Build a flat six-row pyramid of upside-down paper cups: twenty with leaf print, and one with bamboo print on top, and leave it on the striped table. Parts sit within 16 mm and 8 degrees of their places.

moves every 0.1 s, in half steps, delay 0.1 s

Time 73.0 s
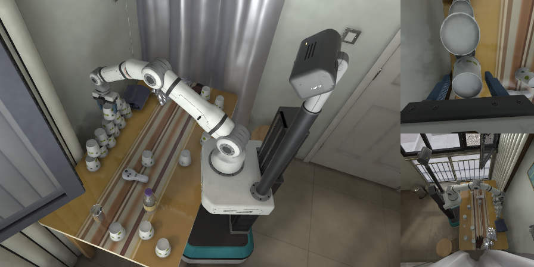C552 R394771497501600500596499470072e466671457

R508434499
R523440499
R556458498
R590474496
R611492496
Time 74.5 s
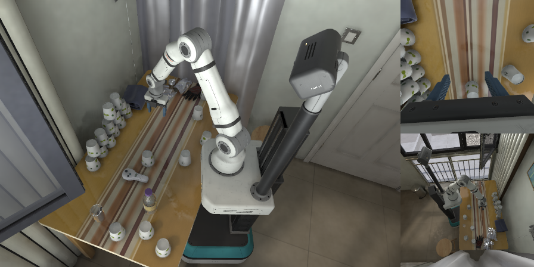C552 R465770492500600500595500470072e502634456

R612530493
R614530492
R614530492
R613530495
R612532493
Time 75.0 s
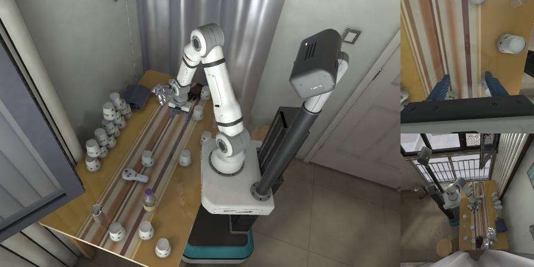C552 R494778491500600500595500470072e513633462

R612532493
R612532493
R610536492
R603540491
R579536492
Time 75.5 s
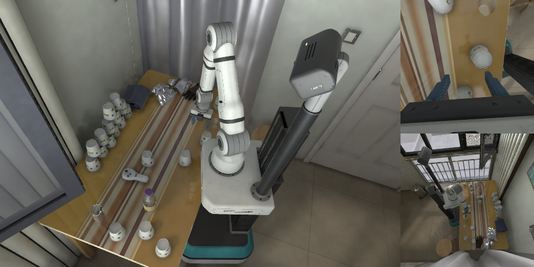C552 R523787489500600500595500470072e527637475

R548524495
R519510498
R504502500498500501500
hold
hold
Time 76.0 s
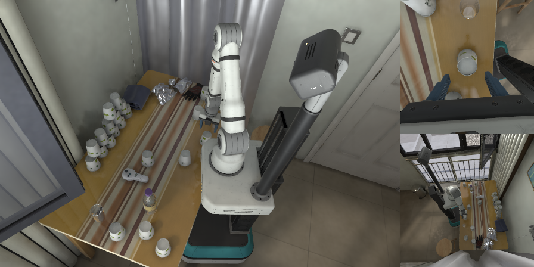C552 R530791488500600499595500470072e532640479

hold
hold
hold
R501498502
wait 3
R497524499
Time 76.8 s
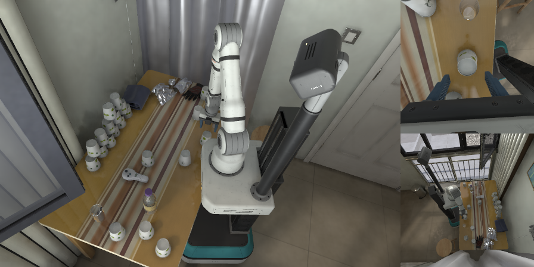C552 R530791488500600499595500470072e532640479

R499550498500500500497
R499574498500500500508
R502582499
R501570497500500500497
R502550499
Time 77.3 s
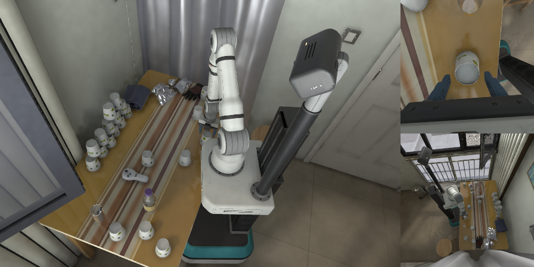C552 R529804487500600499595500470070e529653491

R500524500500500500497
R500508500
R500500500500500500497
hold
R500498500500500500497
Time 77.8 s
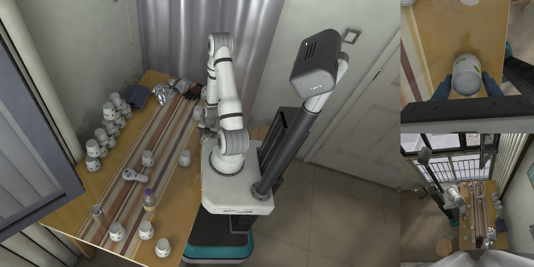C552 R530811487500600499595500470061e528660496

hold
hold
R500500500500500500497
hold
hold
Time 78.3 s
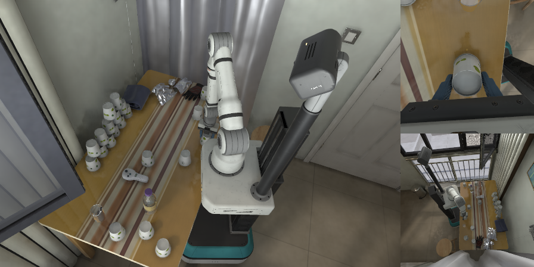C552 R530811487500600499595500470056e528660496

hold
R497500499500500500497
R497500499500500500496
hold
hold
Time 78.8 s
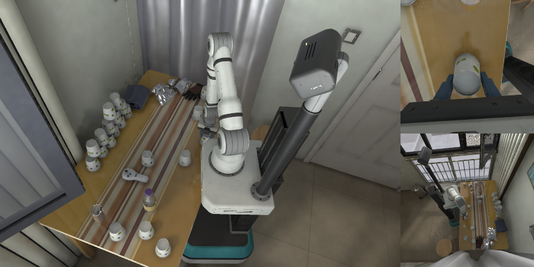C552 R529811487500600499595500470053e528660496

hold
R496478500500500500497
R486456502500500500496
R460438504500500500508
R437432505
R419430504500500500508
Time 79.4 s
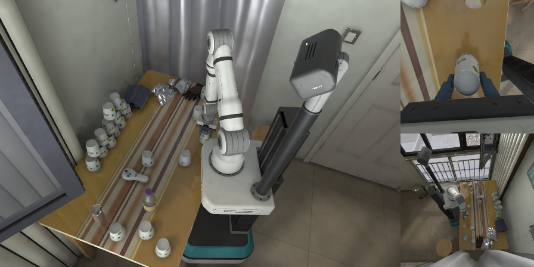C552 R524801488500600499595500470050e523648485

R409436500
R402444494
R398450491
R396454490
R394460487
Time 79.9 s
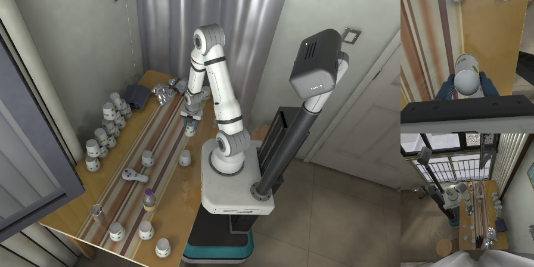C552 R499786487501600499595499470049e510637466

R393466485
R391468484
R391470484
R391472484
R391472484499500503500
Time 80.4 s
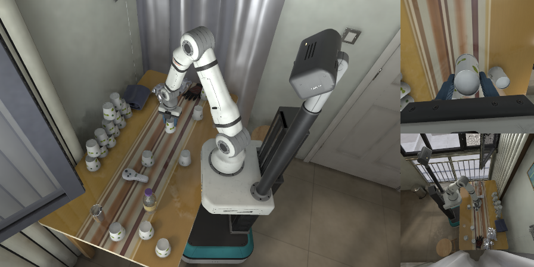C552 R471777483501600499595499470049e499635454

R391472484
R391474484
R391474484
R392474486
R392472486
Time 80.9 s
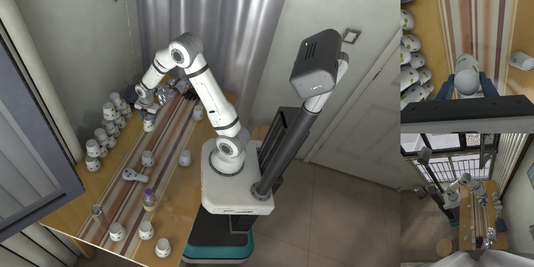C552 R445770479500600499595499470049e491637449

R391474484498500501500
R389474485
R390476487
R390478487
R390482488
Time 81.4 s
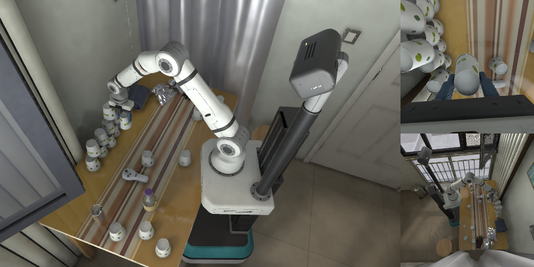C552 R413762475501600499595499470049e477647445

R394488491
R414496498
R441502499
R470502500
hold
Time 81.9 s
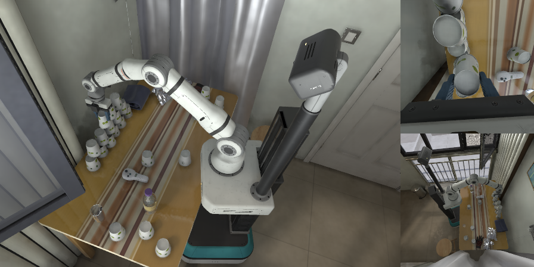C552 R392761474501600499595499470049e468658444

R500500500
hold
hold
hold
R493512509
